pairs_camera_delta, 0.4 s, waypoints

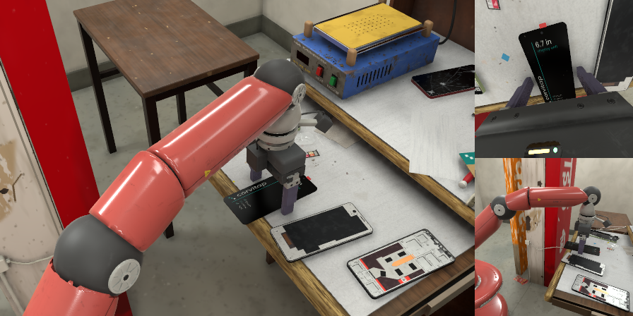R 60 57 877, 0 74 67, 53 57 -62, 86. Camera 649, 0 -74 -68

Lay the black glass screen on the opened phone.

position x=+0 y=+0 z=+0 rotation rx=-0.1 ry=+0.0 rz=+0.0 grip=-2
